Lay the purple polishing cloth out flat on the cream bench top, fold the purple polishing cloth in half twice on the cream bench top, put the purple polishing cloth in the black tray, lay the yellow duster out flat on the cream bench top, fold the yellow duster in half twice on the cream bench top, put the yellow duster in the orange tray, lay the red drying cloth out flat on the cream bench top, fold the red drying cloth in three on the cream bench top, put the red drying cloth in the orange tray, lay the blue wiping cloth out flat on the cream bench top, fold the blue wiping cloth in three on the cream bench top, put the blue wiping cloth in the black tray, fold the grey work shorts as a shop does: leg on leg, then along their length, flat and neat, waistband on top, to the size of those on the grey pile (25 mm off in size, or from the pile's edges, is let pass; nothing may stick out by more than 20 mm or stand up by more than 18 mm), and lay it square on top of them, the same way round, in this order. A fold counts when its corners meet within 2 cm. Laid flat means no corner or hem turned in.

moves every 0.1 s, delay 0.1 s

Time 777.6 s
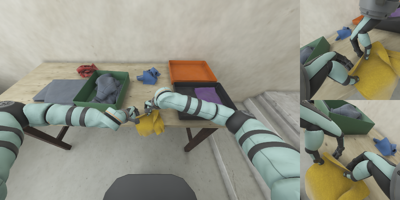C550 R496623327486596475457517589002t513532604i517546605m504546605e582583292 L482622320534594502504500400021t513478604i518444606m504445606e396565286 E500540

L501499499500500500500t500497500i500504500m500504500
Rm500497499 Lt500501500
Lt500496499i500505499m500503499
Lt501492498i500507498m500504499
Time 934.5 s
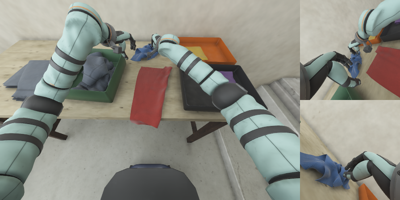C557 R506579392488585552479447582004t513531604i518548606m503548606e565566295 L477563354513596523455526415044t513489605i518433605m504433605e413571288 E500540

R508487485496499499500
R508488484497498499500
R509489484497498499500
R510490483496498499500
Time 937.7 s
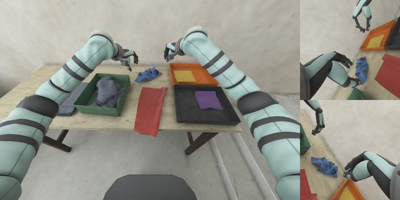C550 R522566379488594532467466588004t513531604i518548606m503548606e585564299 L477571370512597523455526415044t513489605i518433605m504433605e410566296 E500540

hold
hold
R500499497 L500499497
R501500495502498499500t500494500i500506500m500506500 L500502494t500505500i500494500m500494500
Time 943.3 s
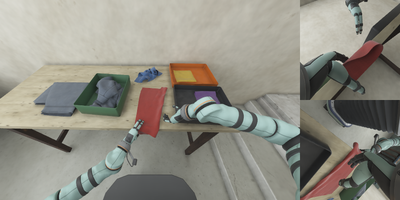C550 R526607322480550584440562449048t513509604i518570606m503570606e614576273 L485636311533564569472577442079t512507604i518414605m504415605e405618223 E500540

hold
Li499501500
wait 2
L500502499
hold
Li500501501
hold
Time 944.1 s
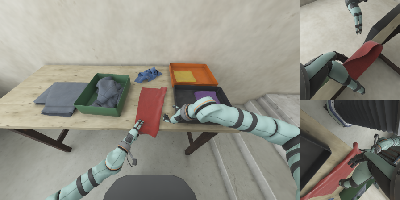C550 R526607322480550584440562449048t512509604i518570606m503570606e614576273 L485637311533564569472577442080t512507604i517414605m504415605e405618223 E500540

Li500502501
hold
hold
Li500502501
L500501496
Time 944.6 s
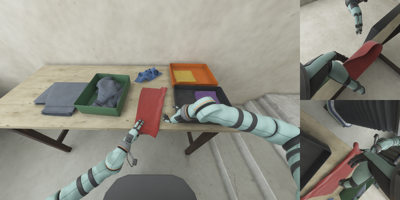C550 R526607322480550584440562449048t512509604i518570606m503570606e614576273 L485637311533564569472577442080t512507604i517414605m504415605e405618223 E500540

L500502492
L500502491i500503500
L500501491
L500501491
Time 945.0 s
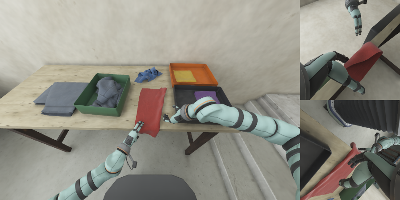C550 R526607322480550584440562449048t513509604i518570606m503570606e614576273 L485637309533564569472577442080t512507604i517414605m504414605e405618221 E500540

L500502492
hold
Li501504501
Li501504502
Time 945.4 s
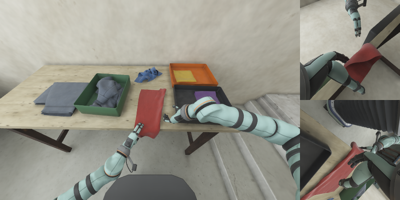C550 R526607322480550584440562449048t512509604i518570606m503570606e614576273 L485637306533564569472577442080t512507604i517414605m504414605e405618219 E500540

hold
hold
Li500505501
hold
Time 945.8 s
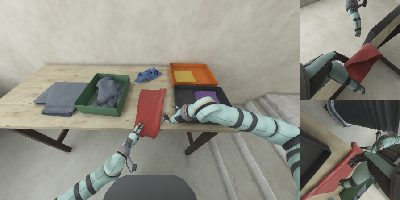C550 R526607322480550584440562449048t513509604i518570606m503570606e614576273 L485637306533564569472577442080t512507604i518414605m504414605e405618219 E500540

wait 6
Li499505501
hold
hold
Li500506502
hold
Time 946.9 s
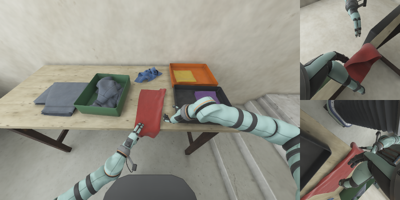C550 R526607322480550584440562449048t512509604i518570606m503570606e614576273 L485637306533564569472577443080t512507604i518414605m504414605e405618219 E500540

hold
hold
Li500505501
hold
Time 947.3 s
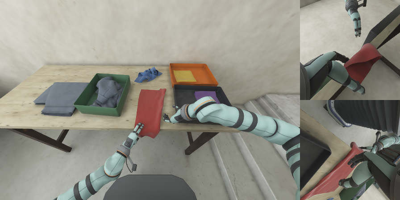C550 R526607322480549584440562449048t513509604i518570606m503570606e614576273 L485636306533564569472577443079t512507604i518415606m504415605e405618219 E500540

hold
hold
hold
hold
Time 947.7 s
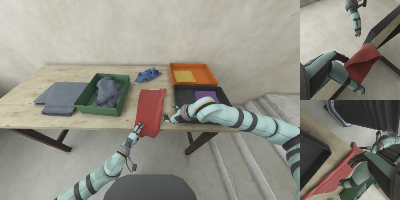C550 R526608322480550584440562449048t513509604i518570606m503570606e614576273 L485637306533564569472577443079t512507604i518415605m504415605e405618219 E500540

hold
hold
hold
hold
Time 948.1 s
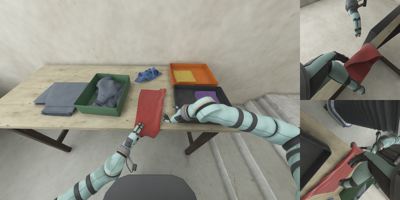C550 R526607322480550584440562449048t513509604i518570606m503570606e614576273 L485637306533564569472577443079t512507604i518415605m504415605e405618219 E500540

hold
hold
hold
hold
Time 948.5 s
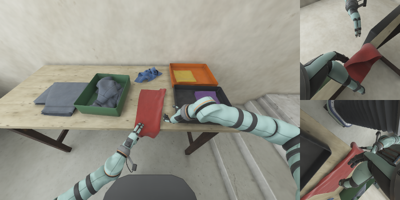C550 R526607322480550584440562449048t512509604i518570606m503570606e614576273 L485637306533564569472577443079t512507604i518415605m504415605e405618219 E500540

hold
hold
hold
Li500506501
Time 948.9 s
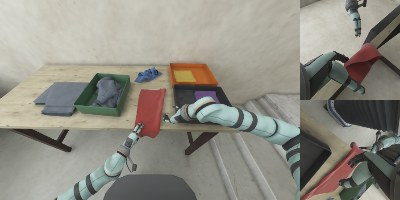C550 R526607322480550584440562449048t513509604i518570606m503570606e614576273 L485637306533564569472577443079t512507604i518415605m504415605e405618219 E500540

hold
hold
hold
R499502497501498498500 L498497498500501501500t500498500i500505501m500502500
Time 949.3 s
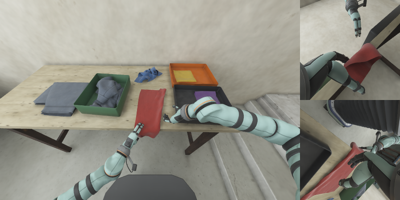C550 R526607322480550584440562449048t513509604i518570606m503570606e614576273 L485637306533564569472577443079t512507604i518415605m504415605e405618219 E500540

R497504494502496495500 L496493497t500493500i500502500m500507500
R492506490503495492500 L493491495t500488500m500512500
R488507487503495490500 L490492493t500489500i500498500m500512500
R486507485504496490500 L487496492t500490500m500511500
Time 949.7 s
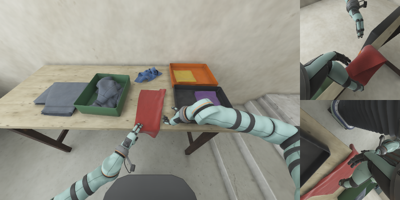C550 R524609320479549585447567448048t513509604i518570606m503570606e612577275 L484634305533564569471577443067t513500605i518417605m504422605e402617218 E500540

R485507484504496490500 L486498492t500498500i500507500m500501500
R484507483504496489500 L485499493t500499500i500502500m500501500
R484506483504496489500 L485500493t500497500i500505500m500502500e487491492
R484506484504496489500 L485499492i500508500
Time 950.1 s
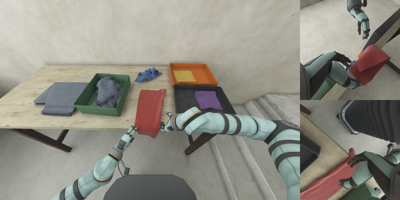C550 R518612313481546586462578450048t513509605i518570606m503570606e604580282 L478632302533564569471576443055t513492605i518421606m504429605e398613214 E500540

R484506485504496489500 L486499492i500511500
R484506485504497490500 L486499493t500501500i500500499
R485508485504497491500 L485499494t500495500i500498500m500502500
R485510487503497492500 L485500496500501499500t500499500i500502500m500501500
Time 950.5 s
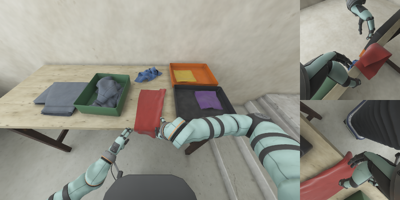C550 R511614307483543589479586454048t513509605i518570606m503570606e591581289 L471631299533564569471577443047t513490605i518428606m504432605e393609209 E500540

R485511488502498493500 L486500498501502499500i500505500
R485512488501499494500 L486500499501502500500
R484513487501498495500 L486500499501502500500i500503500
R484513487501498495500e474510501 L486500498
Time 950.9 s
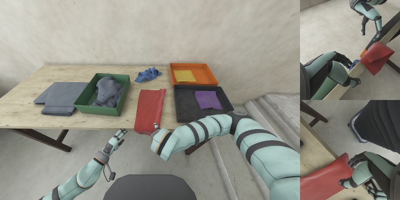C550 R504618301485542590490590457048t513509605i518570606m503570606e579584293 L465630298536564568470577444044t513488605i518430605m504433605e389604207 E500540

R484512488502498494500 L486500498501502499500
R484512488502498494500 L487500499501502499500
R485512488501498495500 L487500499501502500500
R488510490501499496500 L489500499
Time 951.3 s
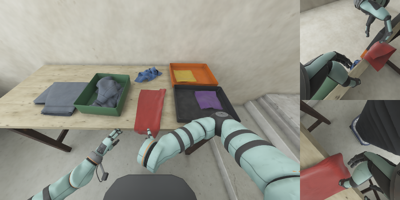C550 R497623296486540590499591459048t513509605i518570606m503570606e566588294 L458630297538563568469578446043t513489605i518432605m504433605e383598207 E500540

R492508493501499497500 L493501499501501500500
R496504496 L497500499
hold
hold
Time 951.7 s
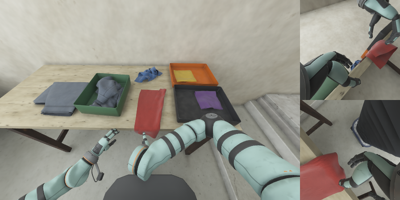C550 R493626293486540591504592461048t513509605i518570606m503570606e560589293 L455629297540562568468579447043t513489605i518432605m504433605e380594209 E500540

hold
hold
R501501500 L500501499
R502502500
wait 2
